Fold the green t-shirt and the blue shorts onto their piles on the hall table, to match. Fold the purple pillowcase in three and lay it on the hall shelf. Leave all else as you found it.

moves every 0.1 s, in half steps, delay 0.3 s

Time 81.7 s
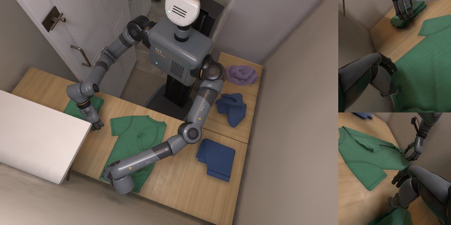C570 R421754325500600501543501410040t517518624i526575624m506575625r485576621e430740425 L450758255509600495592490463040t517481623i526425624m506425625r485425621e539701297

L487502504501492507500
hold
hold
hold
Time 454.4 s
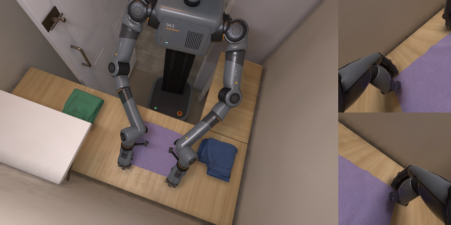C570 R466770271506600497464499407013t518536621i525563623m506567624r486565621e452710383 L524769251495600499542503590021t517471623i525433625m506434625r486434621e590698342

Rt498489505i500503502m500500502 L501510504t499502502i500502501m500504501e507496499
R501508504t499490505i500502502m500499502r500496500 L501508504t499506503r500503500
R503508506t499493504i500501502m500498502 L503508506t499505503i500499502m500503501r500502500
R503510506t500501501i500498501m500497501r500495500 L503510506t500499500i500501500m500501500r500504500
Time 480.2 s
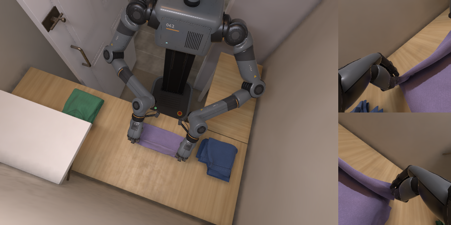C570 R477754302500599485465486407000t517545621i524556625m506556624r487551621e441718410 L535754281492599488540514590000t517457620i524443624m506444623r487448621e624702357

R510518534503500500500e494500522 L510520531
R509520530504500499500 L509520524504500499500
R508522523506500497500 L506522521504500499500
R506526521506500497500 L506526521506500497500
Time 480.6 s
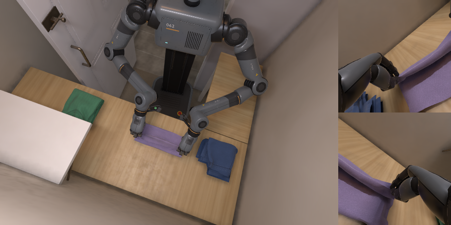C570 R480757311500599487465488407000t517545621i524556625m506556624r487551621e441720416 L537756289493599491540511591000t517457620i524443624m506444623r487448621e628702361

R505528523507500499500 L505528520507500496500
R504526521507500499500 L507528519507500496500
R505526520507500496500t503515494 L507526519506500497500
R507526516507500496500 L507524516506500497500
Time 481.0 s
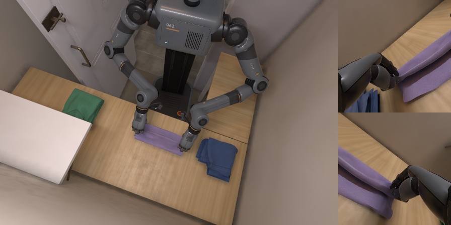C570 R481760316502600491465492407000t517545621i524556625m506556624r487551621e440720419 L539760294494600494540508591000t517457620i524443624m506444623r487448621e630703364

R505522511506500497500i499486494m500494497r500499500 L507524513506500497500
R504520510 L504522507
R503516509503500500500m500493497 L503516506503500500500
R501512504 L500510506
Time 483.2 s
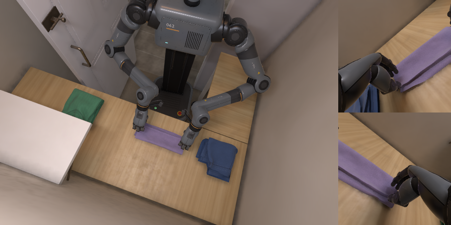C570 R483759321504600498465500406024t517526624i525567625m506567625r486568621e440720421 L541759299497600500540501592024t517473624i525433625m506433625r486433621e632702364

R492510471 L491512476
R490512463 L488512470
R487514460 L487512466
R488514459 L487514466
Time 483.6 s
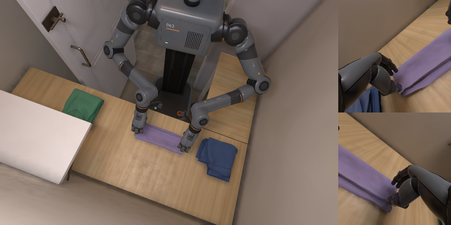C570 R482758318504600498465500406036t517521624i526573625m506573625r485573621e440720419 L540758296497600501540501591035t517479624i526428625m506427625r485427621e631700362

R490514463 L488512467
R491512467 L490512471
R494510476 L494510479
R495510483 L496510487
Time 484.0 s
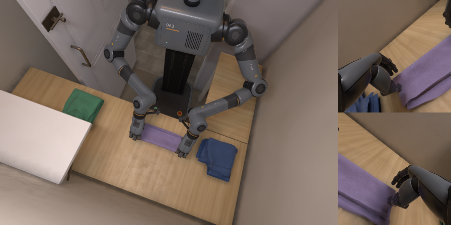C570 R479759309504600498465500406036t517521624i526573625m506573625r485573621e441719412 L537759289497600501540500591035t517479624i526427625m506427625r485427621e626701358

R497508491 L497508494
hold
hold
hold
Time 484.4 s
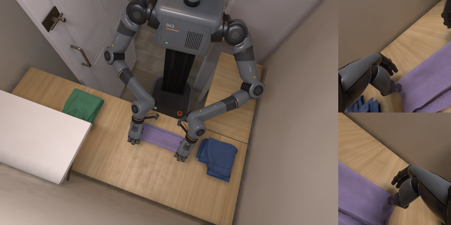C570 R478760304504600498465500406036t517521624i526573625m506573625r485573621e442719408 L535760284497600501540500591035t517479624i526427625m506427625r485427621e622701356

hold
L501508499
hold
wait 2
R501510501 L497510503501502499500t500501500i500499500
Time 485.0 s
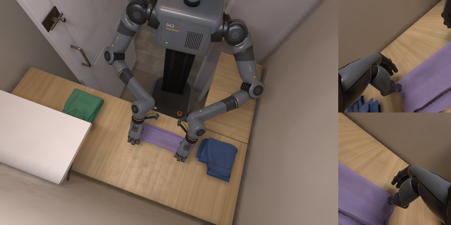C570 R478760304504600498465500406036t517521624i526573625m506573625r485573621e442719408 L535760284497600501540501592035t517479624i526427625m506427625r485427621e622701356

R501514501501498499500t500499500i500501500m500501500r500501500 L491514505m500499500
R504518504504498499500 L486518508501502499500
R504520504504498499500 L483522508503502497500t500501500r500499500
R504522504 L484524507504502499500
R503522503501498499500 L489524505
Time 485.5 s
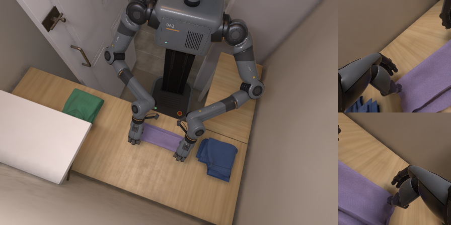C570 R478761304505600499466501406037t517520624i526573625m506573625r485574621e442719408 L534760285498600501541500591036t517480624i526427625m506427625r485427621e622702355

R503522503 L493520504
R501522501e499498499 L499520501
R501524501e499498499 L503524500
R500524500 L503526500
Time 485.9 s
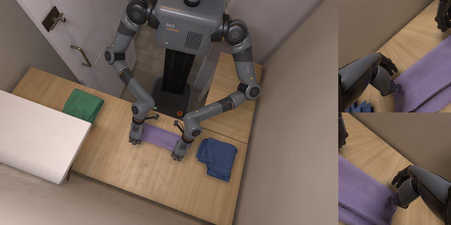C570 R479764305506600501467503406038t517520624i526574625m506574625r485574621e443719408 L531764286498600504542497591037t517480624i526427625m506426625r485426621e619703355

R500526500 L500524500
R500524500 L499522501
R500518500 L499518501
R500514500 L501514501
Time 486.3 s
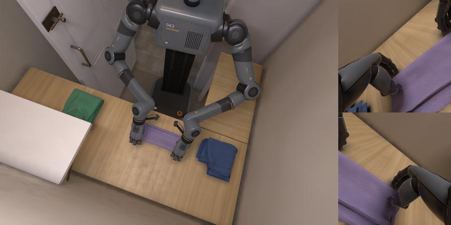C570 R479768305506600501467503406038t517520624i526574625m506574625r485574621e443719409 L531768286498600504542497591037t517480624i526427625m506426625r485426621e618705355

hold
R501510501
L500510500501500499500
hold
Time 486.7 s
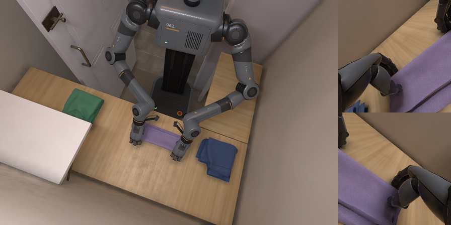C570 R479769305506600501467503406038t517520624i526574625m506574625r485574621e443719409 L531769286498600503542498591037t517480624i526427625m506426625r485426621e617705356

hold
R500512500 L500512500
R500514500t500501500i500499500r500498500 L501514499t500499500i500501500r500503500
R501514501i500498500m500498500 L503514500t500495499i500504499m500501500r501507500
Rt500503500i500497500m500497500r500497500 L503514503t501490499i500506499m500502500
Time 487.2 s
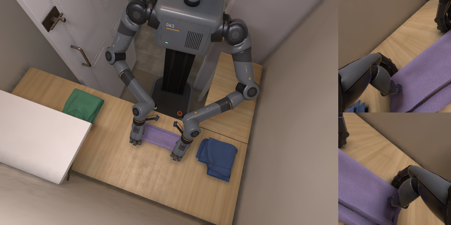C570 R479769305505600501467502406038t517520624i526574625m506574624r485574621e443720409 L531769286499600504542497591037t517480624i526427625m506426624r485426621e617705356

R501514504t500504500m500499500r500495500 L504514504t501484497i499509498m500505499
R503514506t501510498i500495499m500498500r500495500 L504514504t501485497i499508499m500506499r500502500
Rt502518496i499491498m500495499r500496500 L504514504t502482494i499511497m500508498r500503500
R501514504t503526492i499486496m500492498r500497500 L503512503t502485495i499510498m500507499r500504500
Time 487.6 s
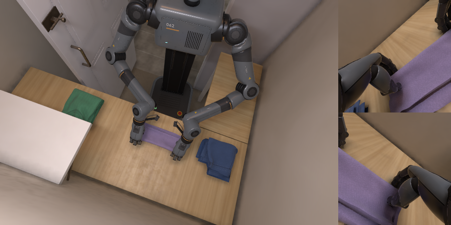C570 R479770306505600501467502406034t516522624i526571625m506573624r485570621e443720409 L532769287499600503542498591024t517471623i525433624m506428624r486432621e617705356

Ri499488497m500492498r500497500 L503512503t501491497r500504500
R500510506t501512496i499492498m500494499r500497500 L501510504t500496499m500504500r500504500
Ri499493499m500495500r500496500 L501510504t500497500r500504500
R500508503t501508498m500496500r500496500 L501510504m500503500
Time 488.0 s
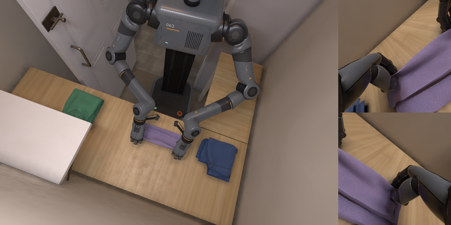C570 R480770306505600501467503406004t519543619i525560622m506567623r486566621e443720410 L532770287499600504542497591002t519456618i525441622m506436622r486436621e618705356

R500510503t501509497i499491498m500495500r500496500 L501510504r500503500
R501510504t501510496i499490497m500495499r500496500 L503510506t500495498i499507498m500503500
R501510504t501509497r500496500 Lt501493498i499508498m500503500r500502500
R501510504t501511496m500495499 L503510503t501491496i499510497m500504499
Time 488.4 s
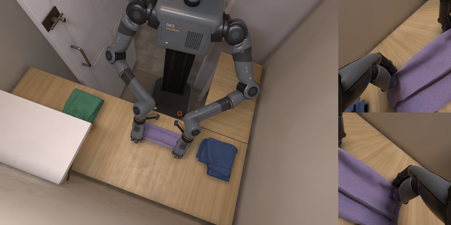C570 R480770307506600501467503406000t518544619i525560623m506562623r486561621e443720410 L532770288499600504542497591000t518456619i525441623m506439623r486440621e618705357

R501510504t501512495i499489496 L504512504t501488495i499512496m500505498r500502500
R501510504t501513495i499488496m500495499r500499500 L504512504
R501510504t502513494i499487496m500494498r500499500 L503512506t501488495
R501510504t502514494 Lt502487495i499513496m500505499r500501500
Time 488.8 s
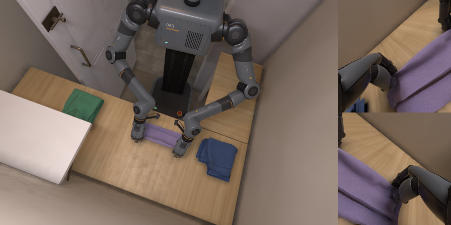C570 R480770308506600501467503406000t518544620i525559624m506560623r487557621e443720411 L533769289499600504542497591000t518456620i525441623m506440623r486442621e619706357

R501512504i499487495m500494498r500498500 L503512503r500501500
R501512504m500494498 L504512504t502486494r500502500
Rt502515494i499486495 L503514503i499514495m500506498
hold
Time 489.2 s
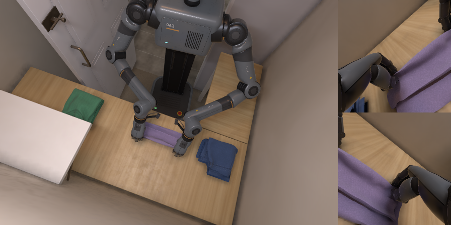C570 R480770309506600501467503406000t518544620i525559624m506560624r487556621e443720411 L533769290499600504542497591000t518456620i525441624m506441623r487444621e619706358

R499512501t502515493m500493498 Lt502485494r500501500
Rt502516493r500499500 Li499515495
Lr500501500
Ri499485494m500493497 Lt502484493m500506497r500501500
Rr500499500 Li499515494m500507497r500501500
Lr500501500
hold
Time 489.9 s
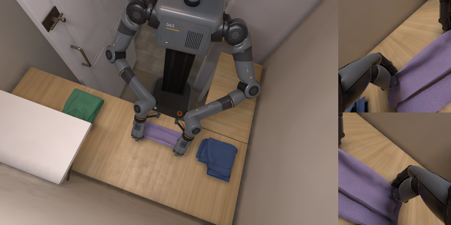C570 R481770309506600501467502406000t518544621i525559624m506559624r487553621e443720412 L533769290498600503542498591000t518456621i525442625m506442624r487447621e620706358

R499510501 L503512500e503494497
R500506503 L503508503500500500500e506494497
R501500504 L504500504
R501492504499500501500m500493497 L504492507497500500500
R501486507496500501500 L503488506496500501500
R501484510496500501500 L503488509
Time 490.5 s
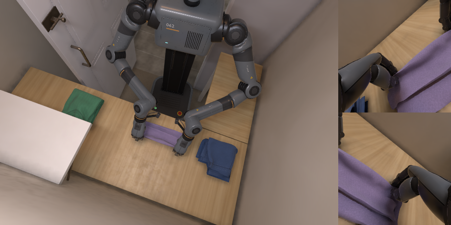C570 R481769310506600501467503406000t518544621i525559624m506559624r487553621e443720412 L533769291498600504542497591000t518456621i525442625m506442624r487447621e621705358

R503484509496500501500 L503484509497500503500
R503484509 L503484509496500501500
R503484509497500503500 L504486507496500501500
R503486509 L504486507
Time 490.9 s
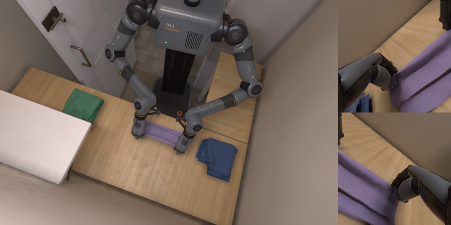C570 R481765311505600498467500406000t518544621i525558624m506559624r487553621e442720414 L534765292498600501542500591000t518456621i525442625m506442624r487447621e623704359

R501490507497500500500e491496503 L503488506499500501500
R503492506497500500500 L503492506497500500500
R501496504 L501496504
R501500504 L501500504
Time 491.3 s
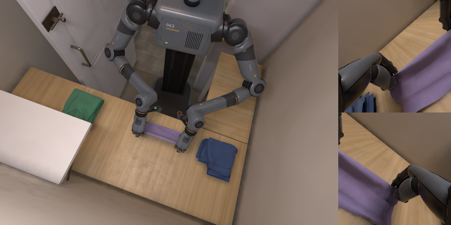C570 R482760313504600496467497406000t518544621i525558624m506559624r487553621e441720415 L535760294496600499542503591000t518456621i525442625m506442624r487447621e626703360

R501504501 L500504503
hold
hold
hold
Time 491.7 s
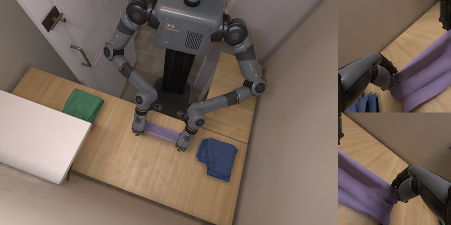C570 R482757314503600495467497406000t518544621i525558624m506559624r487553621e440720416 L535757295496600498542504590000t518456621i525442625m506442624r487447621e627703360

R501506501499500501500 L501504501499500501500
R501502504 L503500503
R501496507 L503494506
R501490507 L503490509
R503486509497500500500 L503486509499500501500
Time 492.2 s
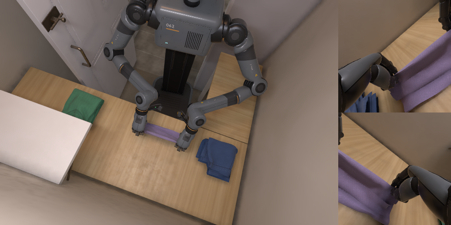C570 R482757314503600495467496406000t518544621i525558624m506559624r487553621e440720416 L535756295496600497542505590000t518456621i525442625m506442624r487447621e627702361

R503482509 L504482510
R503480509499500501500 L502480511499500501500
R503478509499500501500 L503480509497500500500e511486498
R500480506 L501480504497500500500
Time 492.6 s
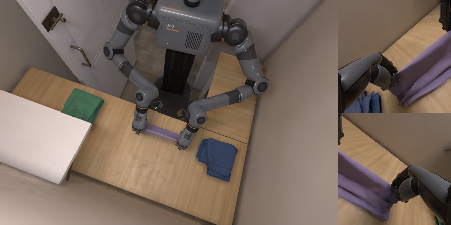C570 R483753315503600493467495406000t518544621i525558624m506559624r487553621e440720417 L535752296495600496542505590000t518456621i525442625m506442624r487447621e629701361

R498480504499502501500 L500480503499500501500
R500480500496500501500 L501482501499500501500
R500480497 L503480500496500501500
R499478496497500503500 L500480500
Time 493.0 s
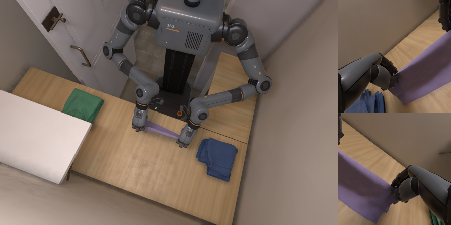C570 R483746317502600492467493406000t518544621i525558624m506559624r487553621e439719417 L536746298495600495542507590000t518456621i525442625m506442624r487447621e631699361

R499476496496500501500e493492490 L497480497497500503500
R497478494496500501500 L499478493496500501500
R497478491496500501500 L500476494496500501500i499515494
R498476489496500501500 L500476494496500501500
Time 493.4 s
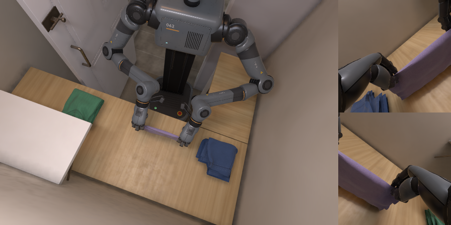C570 R483739316501599489467490406000t518544621i525558624m506559624r487553621e438718415 L536739298493599492542510590000t518456621i525442625m506442624r487447621e633697361

R498476489496500501500 L500476494494500503500
R495478489494500503500 L496474493494500503500
R493478487494500503500 L495476491496500501500
R492474483496500501500 L493474487496498501500
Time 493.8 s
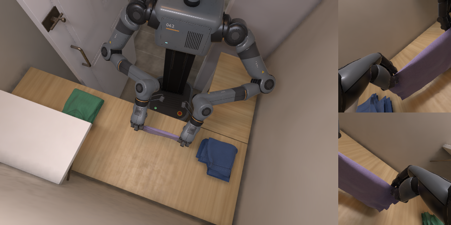C570 R482733314500599486467487406000t518544621i525558624m506559624r487553621e438717413 L536733297492599489542514590000t518456621i525442625m506442624r487447621e633695360

R492470477496498501500 L493472484494498503500
R492470474494496503500 L493470481494498503500e495488486
R491470473494496503500 L494468479494496503500e495486483
R488470470493496501500 L492468477494496503500
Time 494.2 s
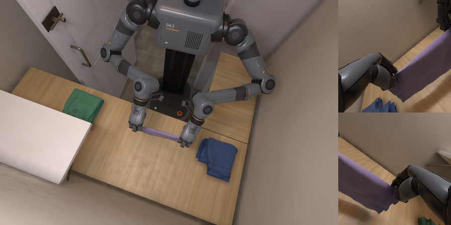C570 R481726310499598482468483407000t518544621i525558624m506559624r487553621e438716410 L534725294491598485541518590000t518456621i525442625m506442624r487447621e633694358

R487468468493496501500 L489468474494496503500
R485468467494496503500e491480476 L488468473494496503500
R485472467493496501500e489480477 L488468473494496503500
R485474467493496501500 L488470473494496503500
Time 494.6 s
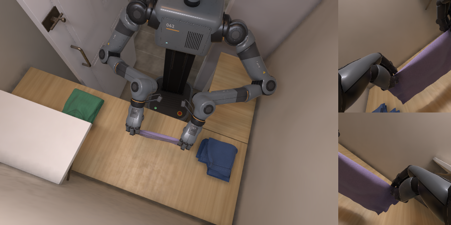C570 R478716303498597477471477407000t517544621i525558624m506559624r487553621e437713403 L532716288489597480538523590000t518456621i525442625m506442624r487447621e630691354

R487472466494496503500 L488474473494496503500
R488470464493496501500 L488474473493496501500
R487472466493494501500 L491474473493496501500
R487476468 L488476476494496503500
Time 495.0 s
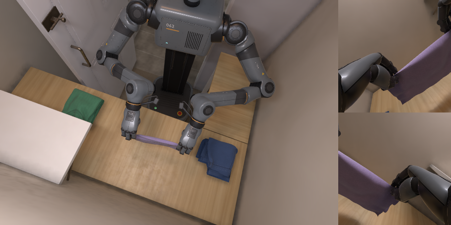C570 R475709296497596473474473407000t517544621i525558624m506559624r487553621e435710399 L530708283488596476535527590000t518456621i525442625m506442624r487447621e627690351

R487478471496496501500 L488478476494496503500
R487482474494496500500 L489480477
R489486477494496500500 L491486481496498501500
R492490480496498501500 L492488486496496501500
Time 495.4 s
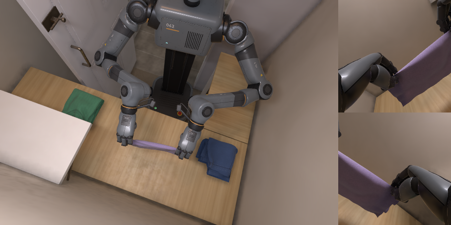C570 R472700287497595469478469407000t517544621i525558624m506559624r487553621e435705393 L527700276487595471531532589000t518456621i525442625m506442624r487447621e622688346

R493492484496498501500 L495494489
R496496490 L497498491499498501500
R497502494 L499500496
L500504497
